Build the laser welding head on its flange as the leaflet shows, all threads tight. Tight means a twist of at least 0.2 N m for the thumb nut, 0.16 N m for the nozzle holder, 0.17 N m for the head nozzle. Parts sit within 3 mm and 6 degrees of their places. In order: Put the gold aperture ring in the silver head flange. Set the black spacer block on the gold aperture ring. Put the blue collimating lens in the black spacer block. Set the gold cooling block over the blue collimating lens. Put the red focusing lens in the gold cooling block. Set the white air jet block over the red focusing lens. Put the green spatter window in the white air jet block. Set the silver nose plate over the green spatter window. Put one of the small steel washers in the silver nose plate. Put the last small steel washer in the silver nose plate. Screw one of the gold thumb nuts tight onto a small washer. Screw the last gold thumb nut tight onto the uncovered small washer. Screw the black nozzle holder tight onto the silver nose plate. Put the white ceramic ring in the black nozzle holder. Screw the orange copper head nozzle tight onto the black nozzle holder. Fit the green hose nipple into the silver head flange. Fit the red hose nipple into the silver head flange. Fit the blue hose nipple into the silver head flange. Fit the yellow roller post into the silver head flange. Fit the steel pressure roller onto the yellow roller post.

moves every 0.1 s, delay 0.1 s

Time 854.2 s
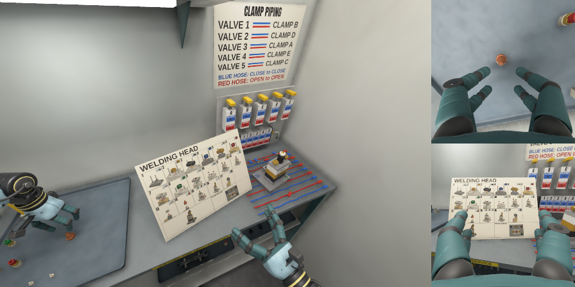C538 R529617301449493586586500551111t519434631i519566631m481566631r481434631e594605188 L366639310499600500400499494040t519528631i519472631m481472631r481528632e376564236

hold
hold
L502499500
L503498500
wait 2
L502499500
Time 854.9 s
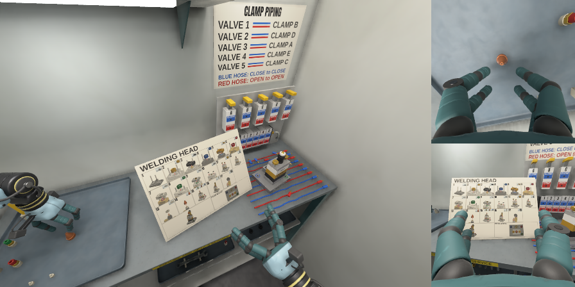C538 R529617301449493586586500551111t519434631i519566631m481566631r481434631e594605188 L367639310499600500400499494040t519528631i519472631m481472631r481528632e376564237

hold
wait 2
L501501499i500501500
L501502499
L501504500
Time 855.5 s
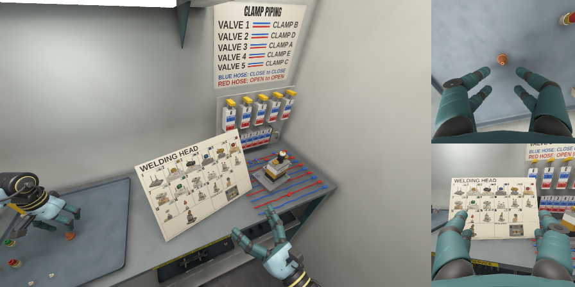C538 R529617301449493586586500551111t519434631i519566631m481566631r481434631e594605188 L367639310499600500400499494040t519528631i519472631m481472631r481528632e376564237

L501506500r500498499
L501508500t500496499i500505499m500506499r500493498
L502510499t500500501i500500501m500500501r500499499
L502512498t500497500i500505500m500505500r500495499
